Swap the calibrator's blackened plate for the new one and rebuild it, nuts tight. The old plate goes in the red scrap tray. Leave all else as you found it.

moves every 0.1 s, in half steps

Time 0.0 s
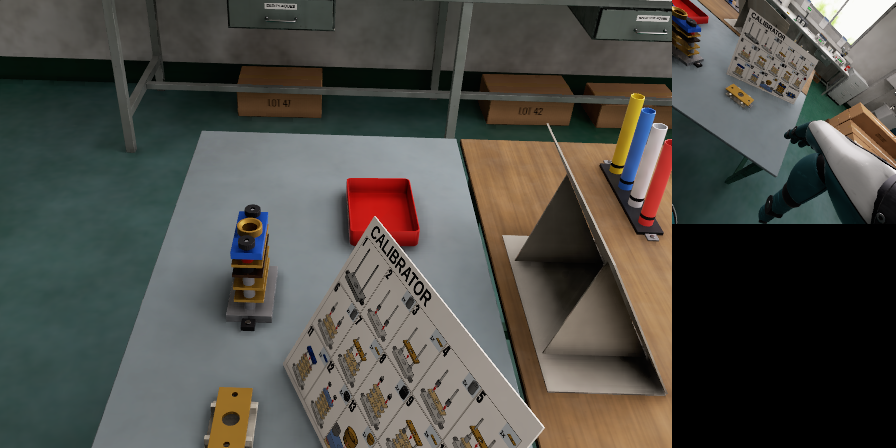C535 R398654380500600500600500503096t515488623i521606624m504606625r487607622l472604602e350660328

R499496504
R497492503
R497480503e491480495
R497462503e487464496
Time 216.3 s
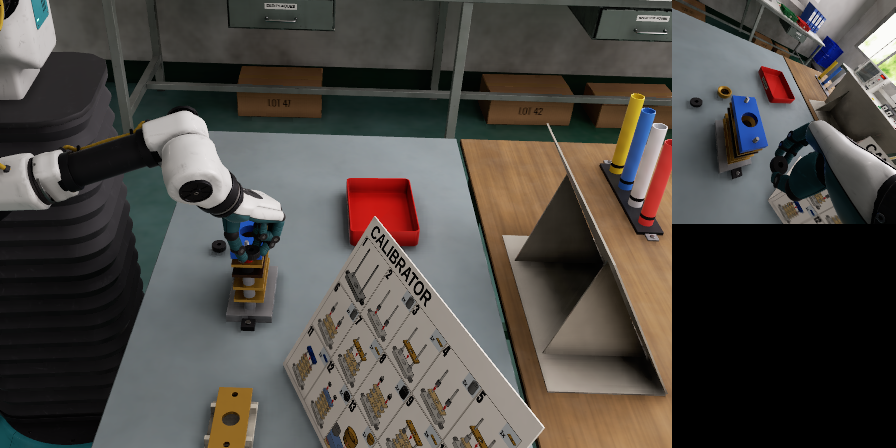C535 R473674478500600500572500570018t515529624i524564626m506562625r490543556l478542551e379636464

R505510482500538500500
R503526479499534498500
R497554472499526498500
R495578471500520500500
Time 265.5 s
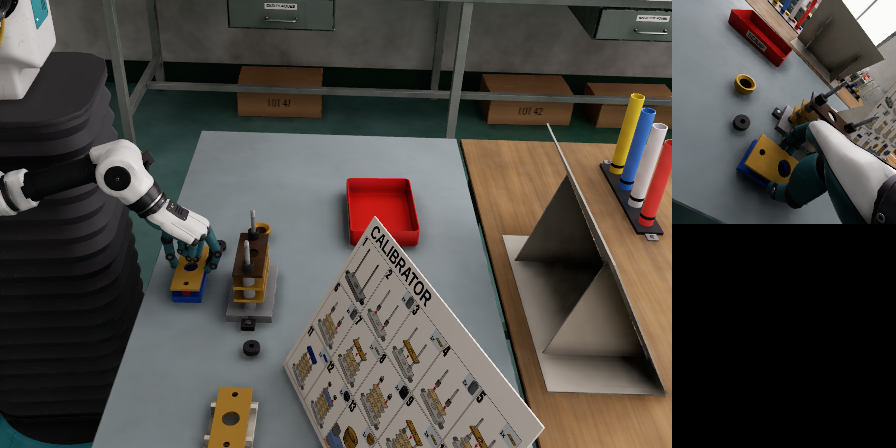C535 R439712515500600494600500499046t515516624i524577625m506577626r490542556l478542551e337676515

R501508502
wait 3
R501500502t501515497i499492499m500492498
Rt500499500i500499500m500499500
Rt500498500i500502500m500502500
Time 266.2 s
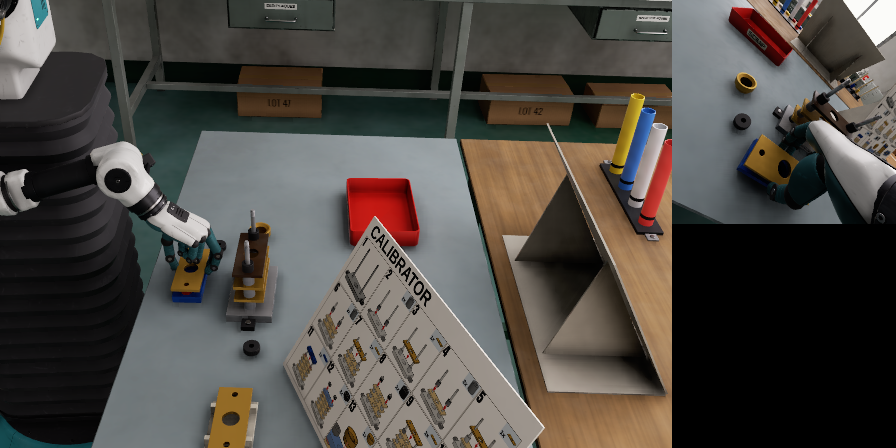C535 R440712515500600494600500499049t515514624i524578625m506578626r490542556l478542551e337677516

Rt500497500i500504500m500504500
R499500503t500491500i500511500m500510500r500499502l500499501
Rt500489500i500512500m500511500r501497503l501497503
Rt500493500i500507500m500507500r500498506l501498505
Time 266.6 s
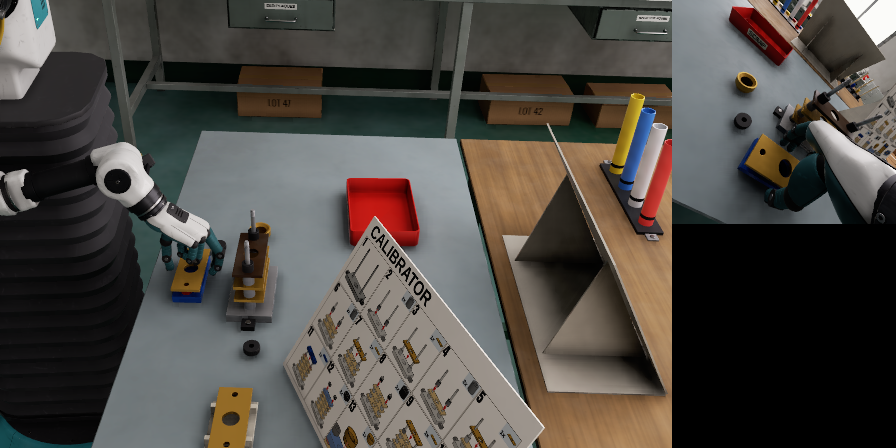C535 R439713515500600494600500499069t515505625i524589625m506588626r490540558l478539553e337677516

Rt500498500i500501500r500499504
Rt500501500r500500503
Rr500500502l500501503
Rr500500502
Rr500500502l500500502
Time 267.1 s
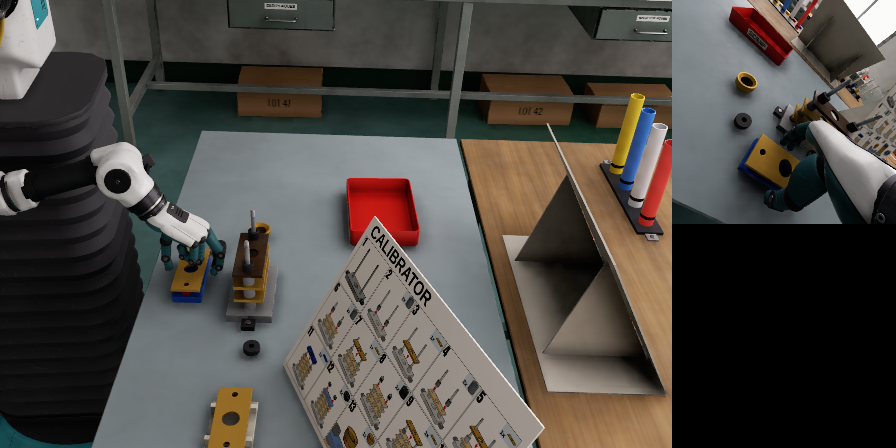C535 R439713515500600494600500499069t515505624i524589625m506589626r490540563l479540558e337677516

Rr500500502l500500501
Rr500500502l500500501
Rl500500501
Rr500500501
R503500501
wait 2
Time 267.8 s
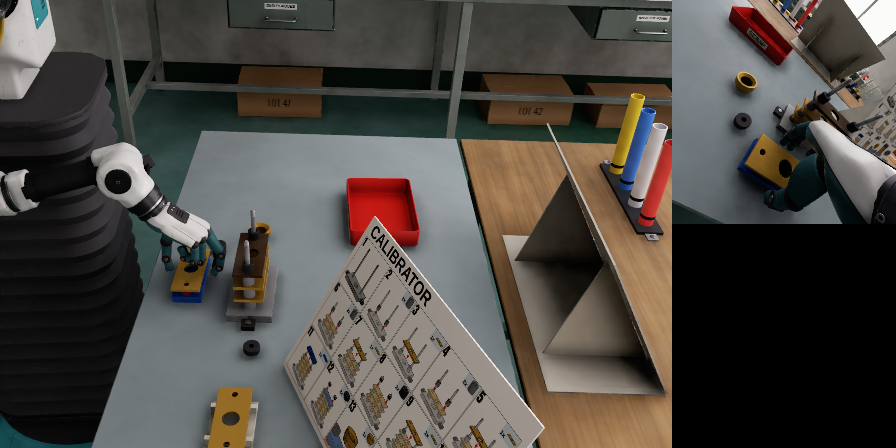C535 R440713515500600494600500499069t515505624i524589625m506589626r490540566l478540559e337677516

hold
R501486502
R501474502503500501500
R501450502506500499500
R503430501509500500500
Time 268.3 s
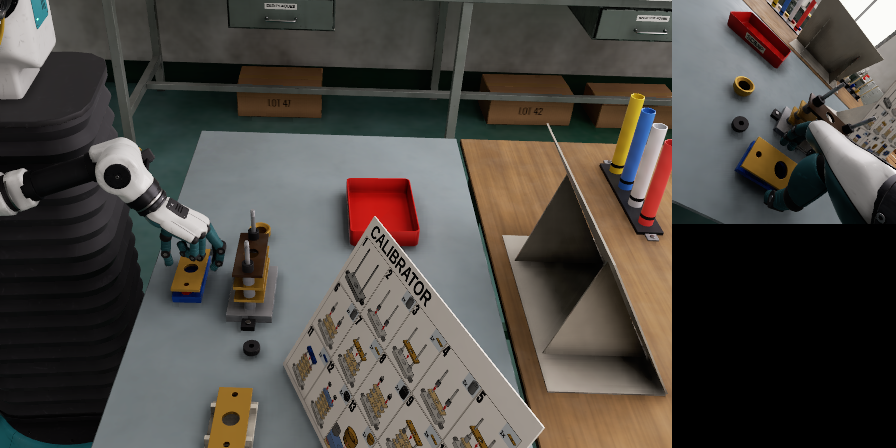C535 R440709515500600495600500499069t515505624i524589625m506589626r490540566l478540559e338676513

R509414500509500500500
R518412500507500501500
R514438502
R508472503
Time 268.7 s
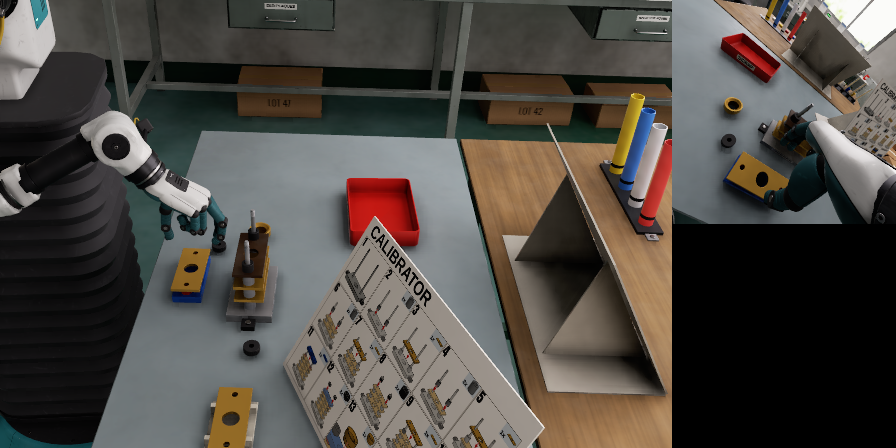C535 R442694514500600500600500499069t515505624i524589625m506589626r490540566l478540559e344673501

R502494504500500500500
hold
hold
R519466502t500511500i500488500m500488500
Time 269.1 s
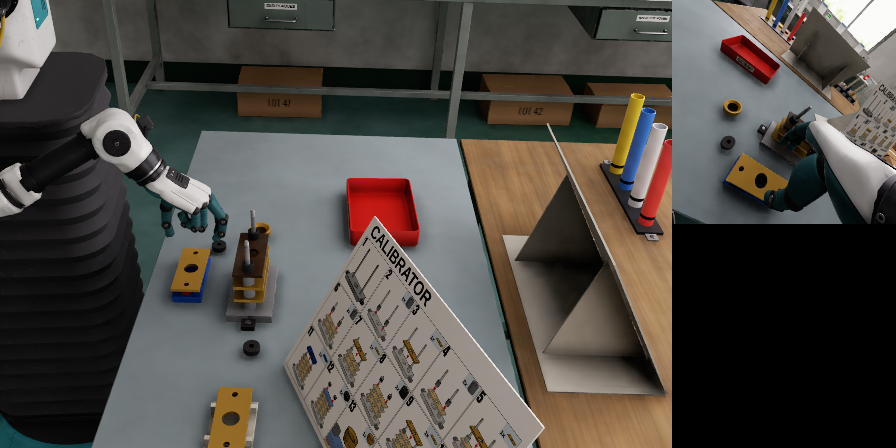C535 R442693515500600500600500499069t515505624i524589625m506589626r490540566l478540559e344673501

R538436499
R555414499t500511500i500489500m500488500
R561420501t500509500i500495500
R573438504t500502500i500495500m500495500
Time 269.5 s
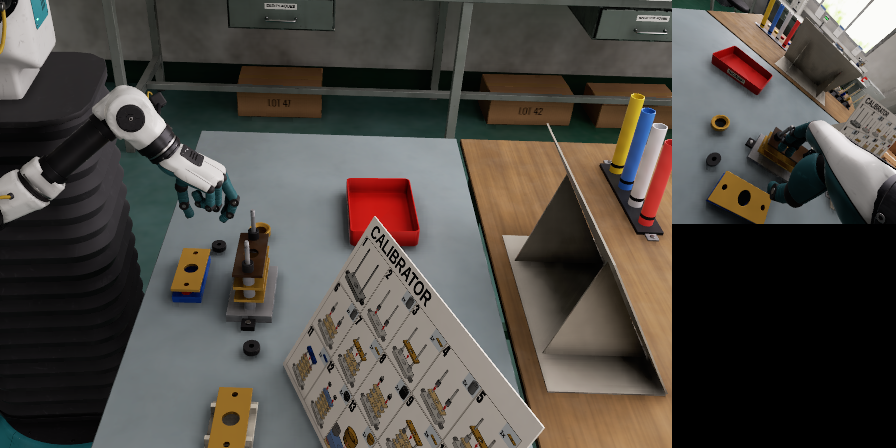C535 R451680514500600500600500499043t515517625i524576626m506575626r490540566l478540559e360673498

R583456506t500503500
R581480507m500497499
R570496506t501512498i499494499m500493498r500501499l501500499
R546520504t500504499i500498499m500498499r500501500l501499500
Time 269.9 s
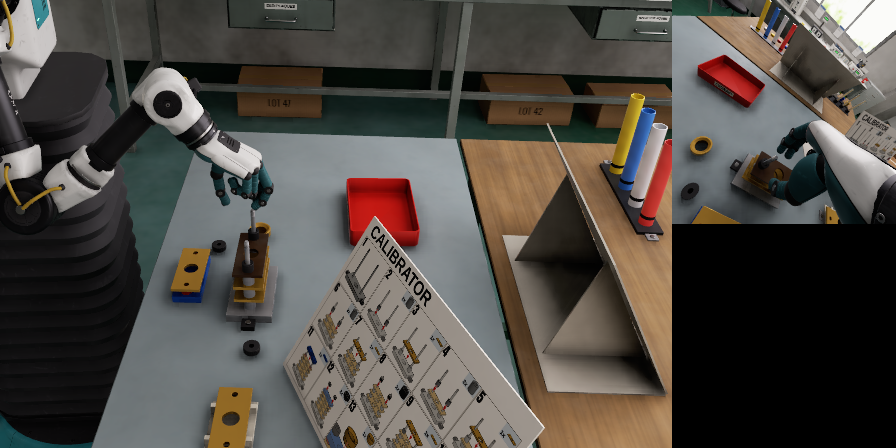C535 R464675514500600500600500499037t515520625i524572625m506572625r490540566l478540559e378674508

R523534502t499500500i500501500m500501500r500500501
R505544502t499496501
R497544504
R498540505t500499500
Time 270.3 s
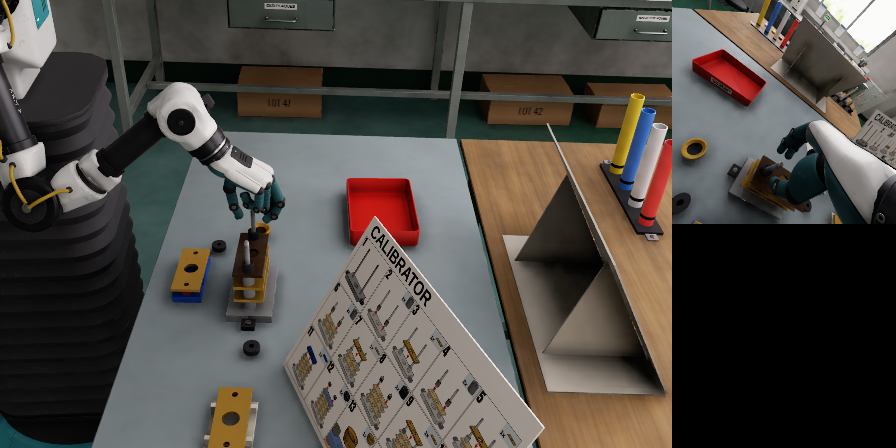C535 R469683514500600500600500499034t515522624i524572625m506571625r490540566l479539559e377675511

R497534504
R499526503
R499524503
R499520503
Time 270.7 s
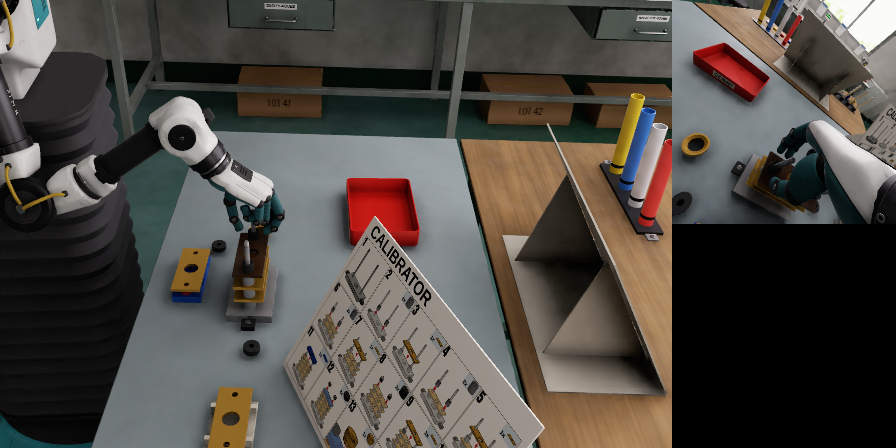C535 R469689515500600500600500499035t515522624i524572625m506571625r490540566l479539559e374676513

R499518503
R499510503
hold
hold
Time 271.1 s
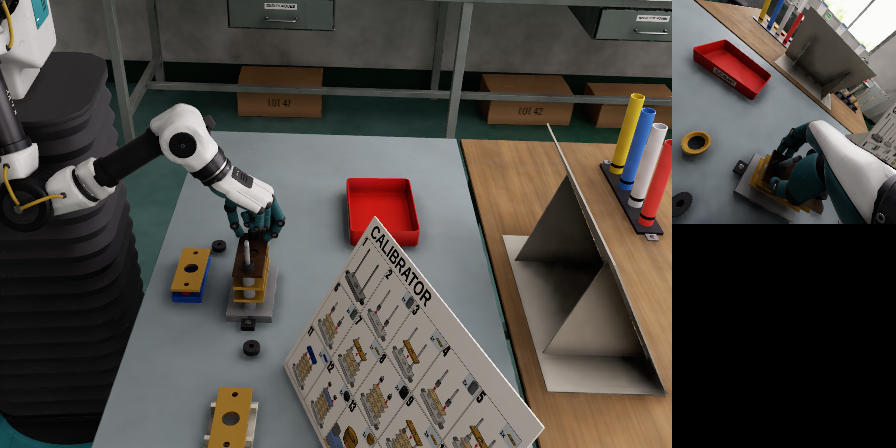C535 R469692515500600500600500499035t515522624i524572625m506571625r490540566l479539559e372677514

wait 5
Rt500505500i500495500m500496500
hold
Ri500495500m500496500
Rt500504500i500495500m500496500
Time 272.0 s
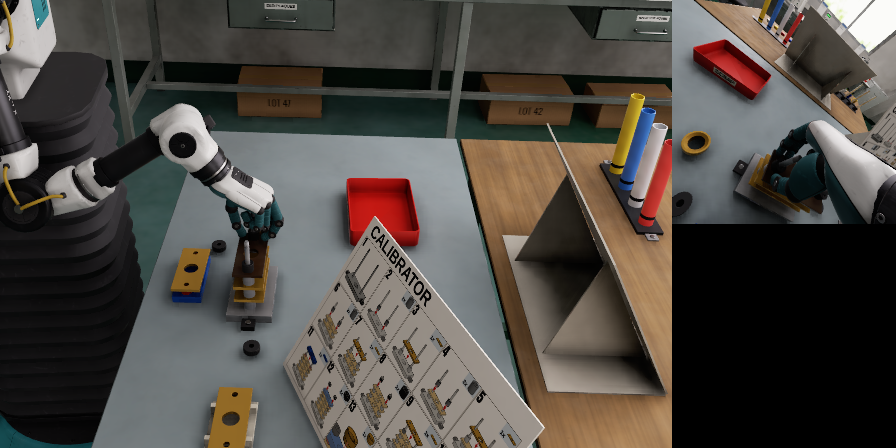C535 R469692515500600500600500499025t515527624i524567625m506567625r490540566l479539559e372677514

Rt500504500i500495500m500496500
Ri500495500m500496500
Rt500504500i500495500m500496500
Rt500504500i500495500m500496500
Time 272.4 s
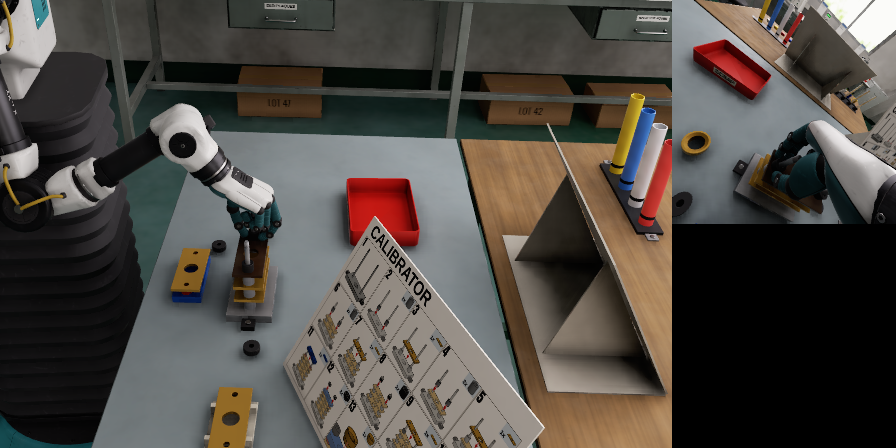C535 R469692515500600500600500499016t515531624i524561626m506562625r490540566l479539559e372677514

Rt500501500i500497500m500496500
Rt500499500i500500499m500496501
Rm500496500
Rm500498500
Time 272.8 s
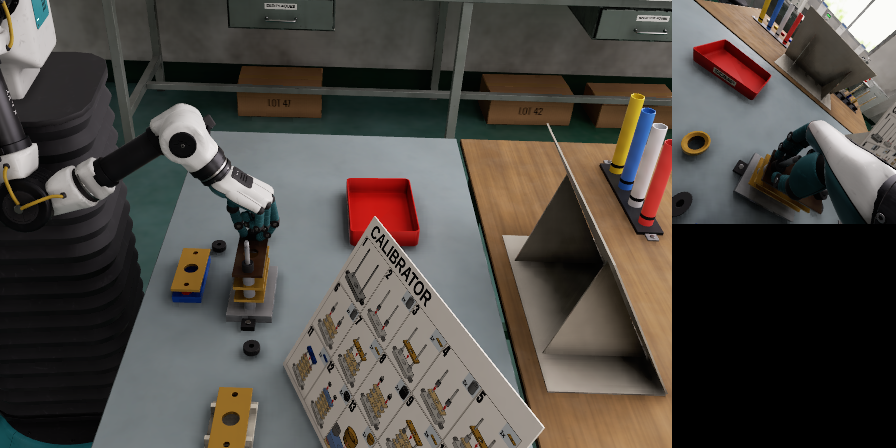C535 R469692515500600500600500499015t515529625i524561625m506558626r490540566l479539559e372677514

Rt501507499i499497500m500499499r500500499
Rt501508498i499495499m500498498r500500497l500500498
Rt501506499l500500497
R499496503t500507498r500500497
